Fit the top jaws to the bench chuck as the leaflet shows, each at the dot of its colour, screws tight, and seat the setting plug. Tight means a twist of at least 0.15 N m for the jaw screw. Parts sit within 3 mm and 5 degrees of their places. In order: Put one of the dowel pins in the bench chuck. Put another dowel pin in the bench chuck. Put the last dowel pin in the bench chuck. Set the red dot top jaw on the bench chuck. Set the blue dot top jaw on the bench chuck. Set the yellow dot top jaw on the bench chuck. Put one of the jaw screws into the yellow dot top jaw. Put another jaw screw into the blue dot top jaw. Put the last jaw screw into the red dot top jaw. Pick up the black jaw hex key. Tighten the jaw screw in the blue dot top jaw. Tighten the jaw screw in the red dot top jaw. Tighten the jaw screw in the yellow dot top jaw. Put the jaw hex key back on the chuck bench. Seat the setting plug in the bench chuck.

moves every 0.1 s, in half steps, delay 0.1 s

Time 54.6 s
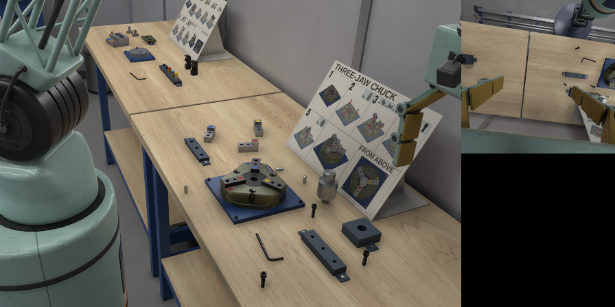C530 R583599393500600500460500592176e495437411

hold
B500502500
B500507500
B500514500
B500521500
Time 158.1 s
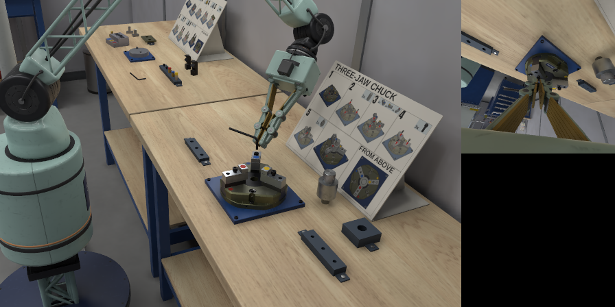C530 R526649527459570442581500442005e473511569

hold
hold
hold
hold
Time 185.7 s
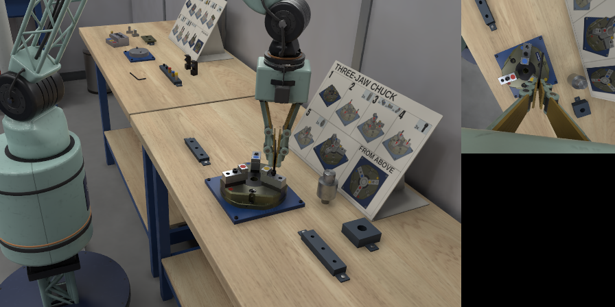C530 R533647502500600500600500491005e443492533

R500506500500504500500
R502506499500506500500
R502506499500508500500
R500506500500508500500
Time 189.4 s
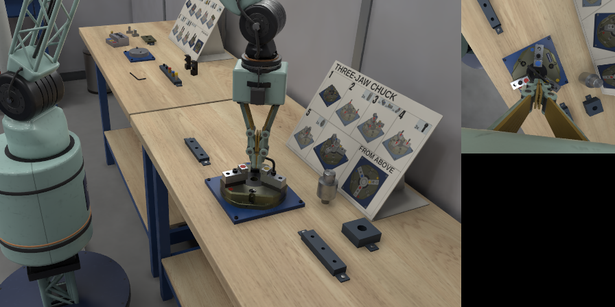C530 R525649508502600498599498484000e437488537

R601504520
R598502472
R573502428504498500500
R527500405
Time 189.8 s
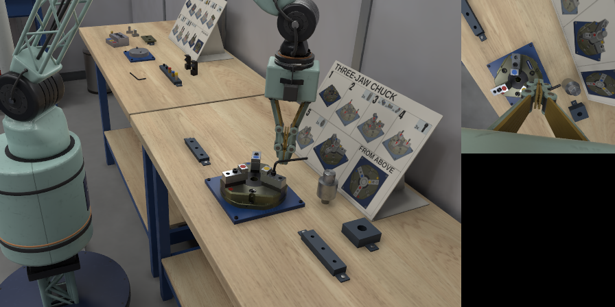C530 R542649505499600499599501485000e451497534

R479502398
R435500423
R405498464
R402498515
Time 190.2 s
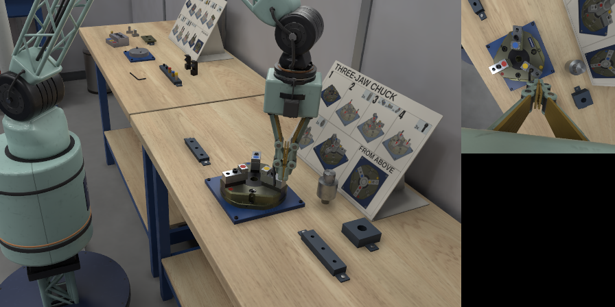C530 R532649490500600501599500485000e445494526

R420498562
R461500590
R508498602
R557500583500498504500
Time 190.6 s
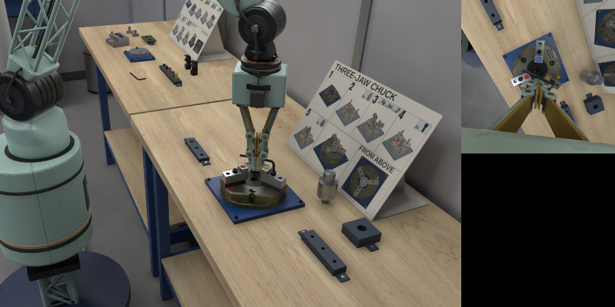C530 R523649505502600499599498485000e436488535

R591502549
R602502496
R590504448
R554502413
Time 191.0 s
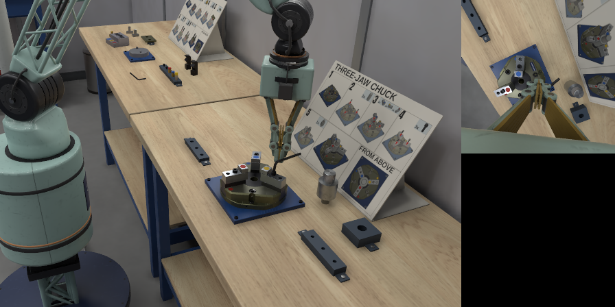C530 R541649507499600499599501486000e450495535

R507502397
R457500409
R419498441500498496500
R402498490
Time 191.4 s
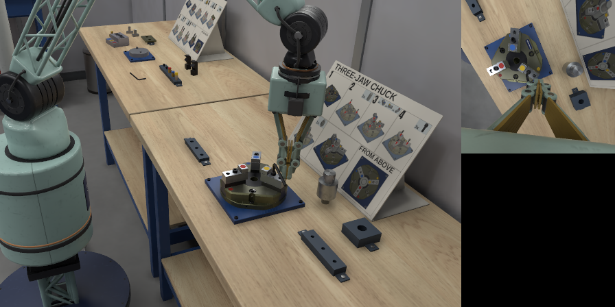C530 R535649490500600501599501486000e447496526

R405498538
R439500577
R482500600
R534500595
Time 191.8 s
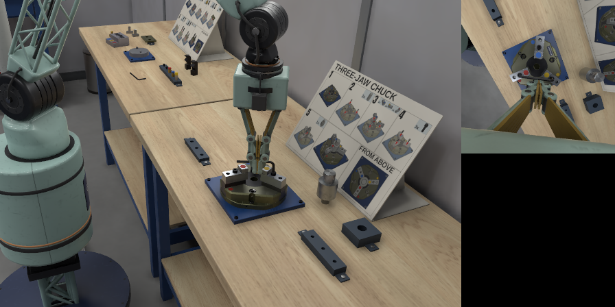C530 R522649503502600500599498487000e436488534

R575500571
R598502523502498504500
R600502475
R574502430
